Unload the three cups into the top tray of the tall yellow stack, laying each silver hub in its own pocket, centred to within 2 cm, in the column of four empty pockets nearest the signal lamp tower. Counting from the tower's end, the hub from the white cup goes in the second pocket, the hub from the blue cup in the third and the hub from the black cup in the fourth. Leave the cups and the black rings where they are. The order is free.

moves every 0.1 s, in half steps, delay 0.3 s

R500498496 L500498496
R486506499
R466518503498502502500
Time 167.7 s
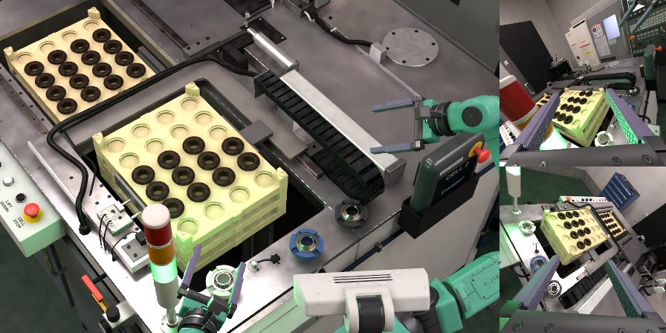C552 R561819528425558532506457590080e634830460 L483828455521512597592530477080e451880361

R444536500496500504500
R429554489494498504500
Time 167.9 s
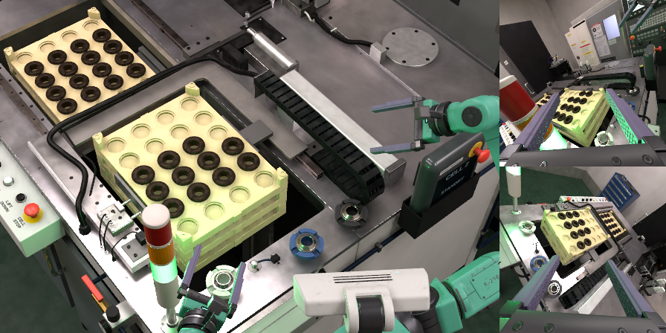C552 R561819528425558532506457590080e634830460 L483828455521512597592530477080e450880361

R421564478492498505500
R420568468490498505500
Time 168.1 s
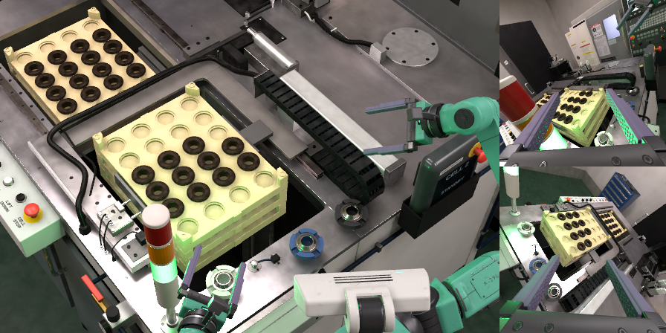C552 R557822528425558532507459591080e634830461 L483828454521512597592530477080e450880361

R423568462490498505500
R425570460490500505500
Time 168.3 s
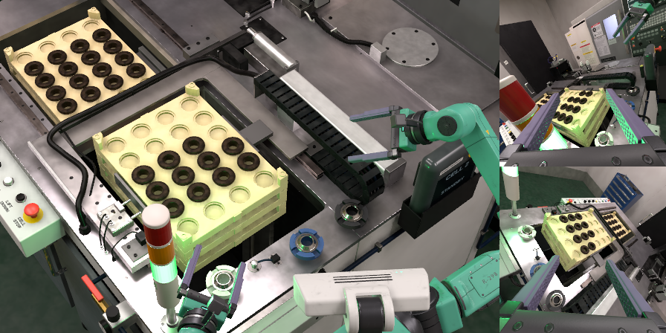C552 R548828527424558530506461592080e633832462 L482828455521512597592530477080e450880361

R427570460487506507500
R427570460487510507500 L500500498
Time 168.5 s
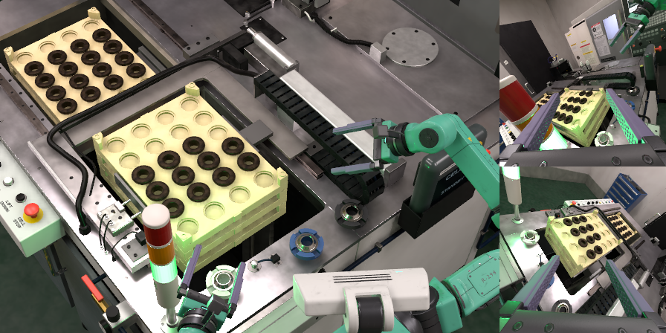C552 R540836524423557527506465593080e633832462 L483828455521512597592530477080e450880361

R427570458488514505500
R429570457486520503483
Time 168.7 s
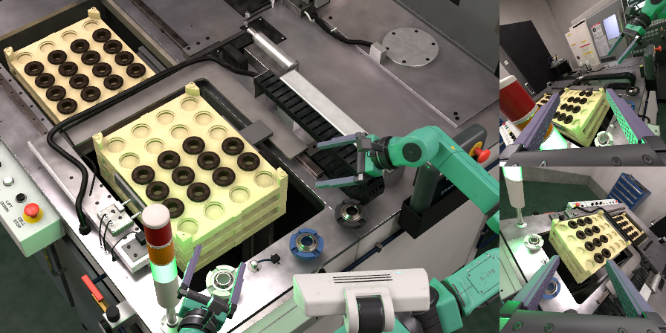C552 R530845519422557525509470595080e633833464 L483828454521512597592530477080e450880361

R429572453486524503500
R431572453488530505500
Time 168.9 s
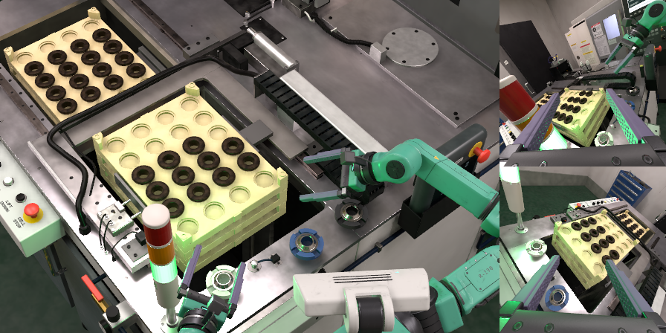C552 R524851517422556526513474596080e632833465 L483828455521512597592530477080e450880361

R437566457488534505500
R443558464490538505500
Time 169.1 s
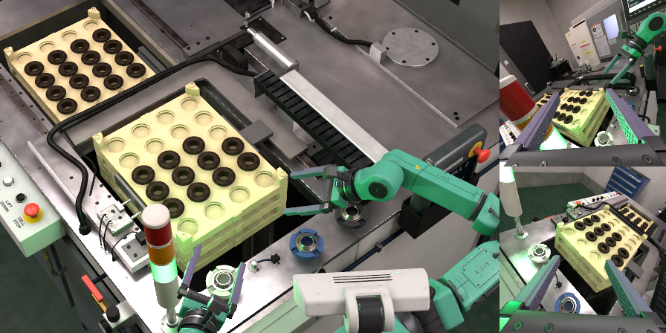C552 R516859512423557529520479596065e630834469 L483828455521512597592530477080e450880361

R445554464490540505500
R445554462492540503500
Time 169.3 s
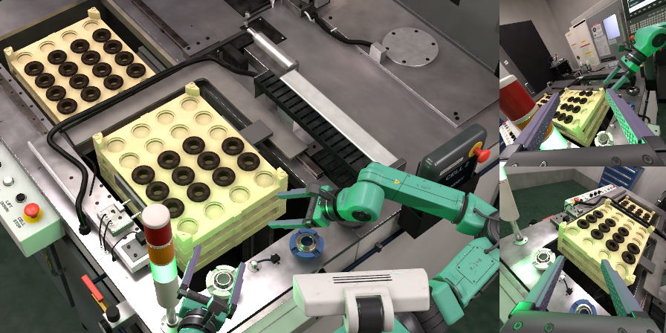C552 R509867507426557534531484594063e625841475 L482828454521512597593530477080e450880361

R447554460492540503500
R447556456492540503500
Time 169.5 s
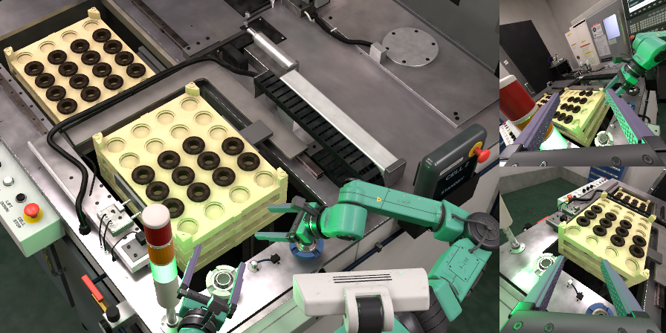C552 R503873504430558541543488589063e617854482 L483828455521512597592530477080e450880361

R447558452492538503500e380556499
R446560450494534504500e384530495
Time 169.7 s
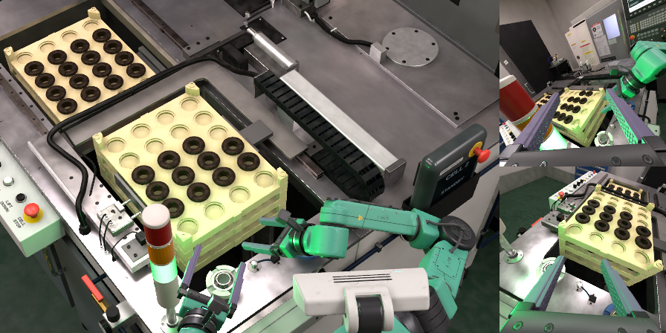C552 R497879500435558549555492583063e605865487 L483828455521512597592530477080e450880361

R455552455496528504500e406508497
R469538464498518504500e434490501
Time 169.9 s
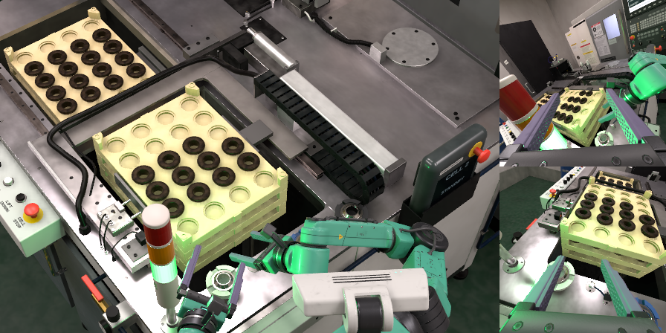C552 R491886495441559555566496575063e592873488 L482828454521512597593530477080e450880361

R486520479498508502500e464484503
R497508492e486490503
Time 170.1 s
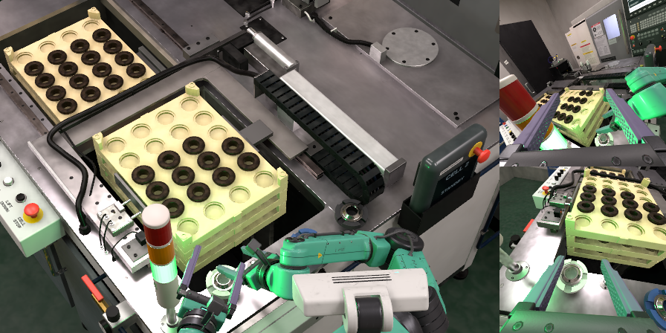C552 R485892490447560561575498566063e580876487 L482828454521512597593530477080e450880361

hold
hold
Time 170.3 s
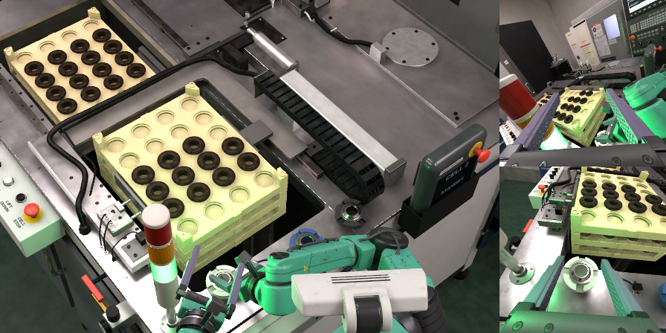C552 R481896487450559563579500562063e571875488 L482828454521512597593530477080e451880361

hold
hold
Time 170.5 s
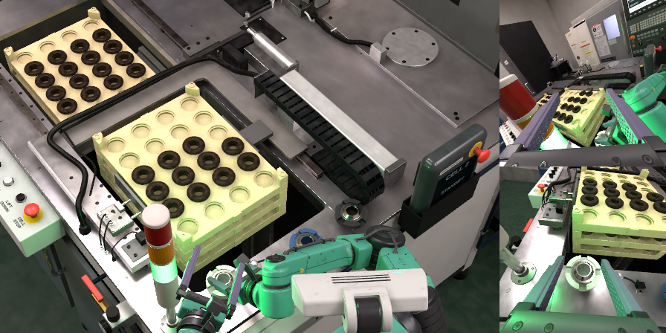C552 R481896487450560563579500562063e571874488 L482828454521512597592530477080e451880361

hold
R504496498
hold
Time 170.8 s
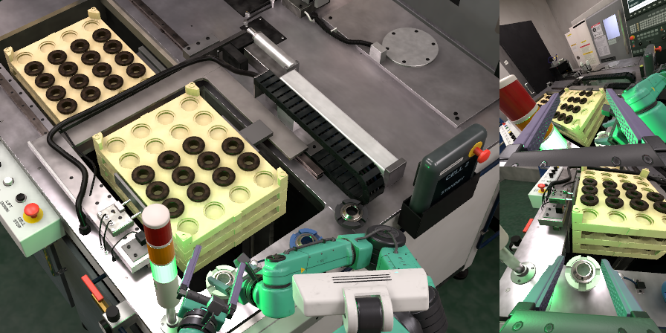C552 R481896487450560563578500562063e571874488 L482828454521512597593530477080e451880361

hold
R502502500
R497522510e506496502
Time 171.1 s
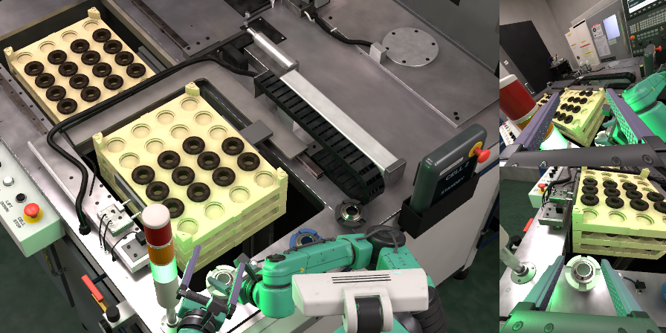C552 R481896487450560563578500562063e571874488 L482828454521512597593530477080e451880361

R495544520e509486509
R495552518e505478510
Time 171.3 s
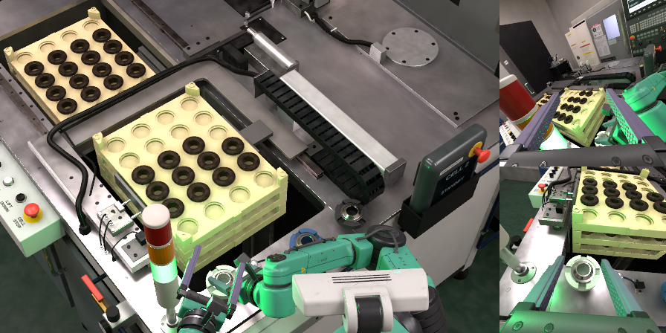C552 R482896487450560563578500562063e571874488 L482828454521512597592530477080e451880361

R499550510e499476510
R502536502e497482508
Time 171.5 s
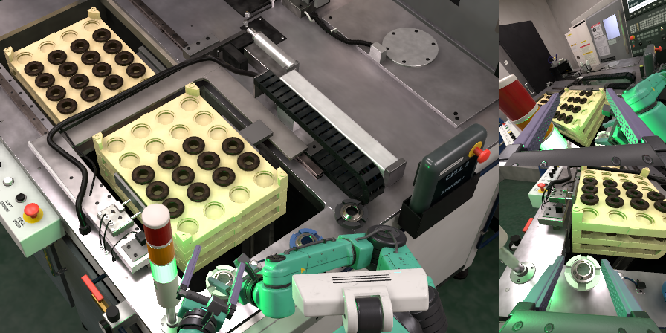C552 R481899488450560563579500562063e572873489 L482828454521512597592530477080e450880361

R502524500e496488504
Re498492502
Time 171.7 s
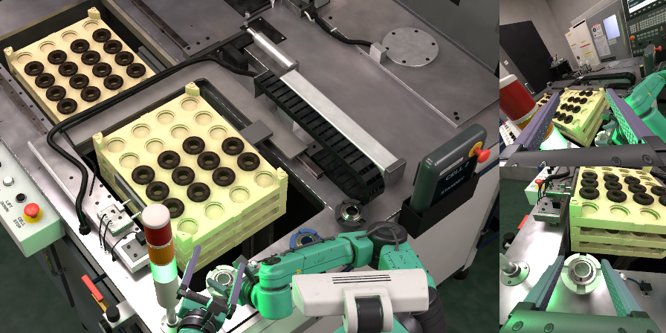C552 R480904490451560563579500562063e572872489 L482828454521512597593530477080e450880361

R502502498
hold
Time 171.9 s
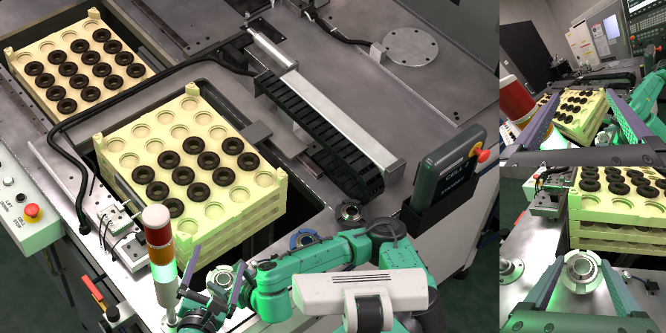C552 R480909490450559563579500562063e572869490 L482828454521512597592530477080e450880361

R502498498500500500480
R502498500
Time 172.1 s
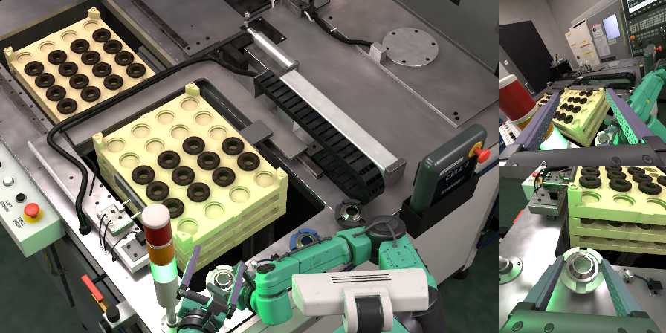C552 R480910490450559563579500562063e572869491 L482828454521512597593530477080e451880361

hold
hold
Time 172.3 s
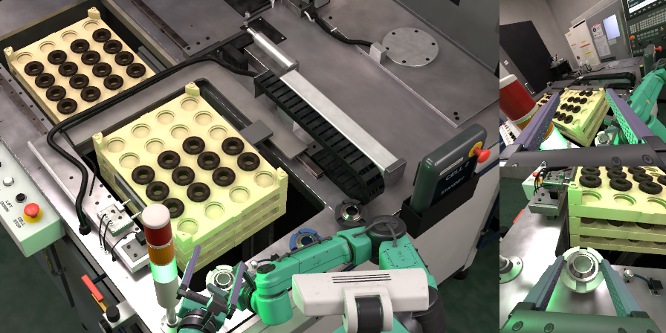C552 R480910490450560563578500562063e572869491 L482828454521512597593530477080e451880361

hold
hold
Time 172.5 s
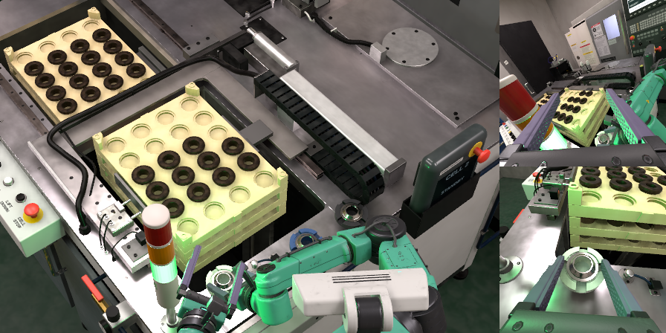C552 R480910490450560563578500562055e572869491 L482828454521512597593530477080e451880361

R502496498
R502488498
R502476498
R502466498
